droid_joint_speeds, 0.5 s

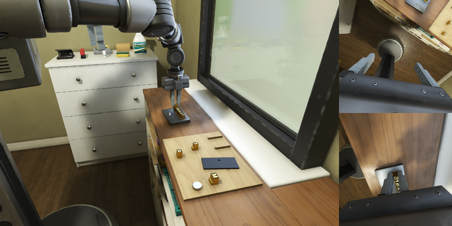R joints 89 -2 -115 57 -68 12 73, 608 -66 49, 0 0 -100, 98 -20 0, 15. L joints 137 -5 -100 120 -52 32 -138, 315 -35 323, 0 0 -100, 0 -100 0, 110. Torso joints 801. Camera 172 -784 424, 44 78 -45, 87 -50 -2

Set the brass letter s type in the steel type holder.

[-0.03, 0.00, -0.01, -0.02, 0.02, -0.01, -0.01, 0.93, 0.00, 0.00, 0.00, 0.00, 0.00, 0.00, 0.00, 0.00, 0.000]
